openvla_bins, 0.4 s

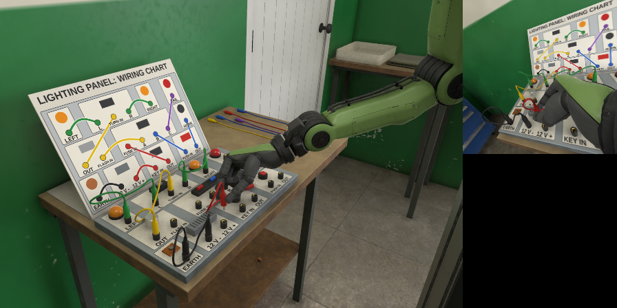R -11 84 727, -46 85 -25, -80 -28 52, 0, tips 16 38 124, 16 59 126, 7 45 63, -10 43 55. Camera 1332, 1 -88 -47

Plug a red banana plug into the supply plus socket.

129 136 131 126 126 132 0 128 128 128 128 128 128 128 128 128 128 128 128
